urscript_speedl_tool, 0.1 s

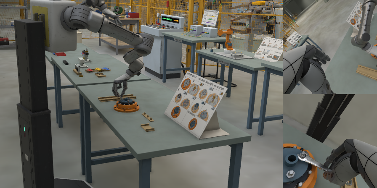R -132 678 2293, -5 100 -6, -97 -6 -23, 8, tips 17 39 134, 26 63 136, 7 64 135, -11 47 60. L -209 277 2588, 0 100 0, -98 0 22, 104, tips 9 10 133, 25 -112 135, 6 -113 135, -11 -113 131. Base. Camera 743, 0 28 96, 100 -2 0

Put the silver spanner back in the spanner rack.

speedl(in_tool([-0.005, 0.003, -0.002, 0.07, -0.01, 0.04]), a=5) # right
rq_move(255) # right
set_thumb([0.000, 0.000, 0.000]) # right
set_index([0.000, 0.000, 0.000]) # right
set_middle([0.000, 0.000, 0.000]) # right
set_ring([0.000, 0.000, 0.000]) # right
speedl(in_tool([0.000, 0.000, 0.000, 0.00, 0.00, 0.00]), a=5) # left
rq_move(0) # left
set_thumb([0.000, 0.000, 0.000]) # left
set_index([0.000, 0.000, 0.000]) # left
set_middle([0.000, 0.000, 0.000]) # left
set_ring([0.000, 0.000, 0.000]) # left
set_base([0.000, 0.000, 0.00])
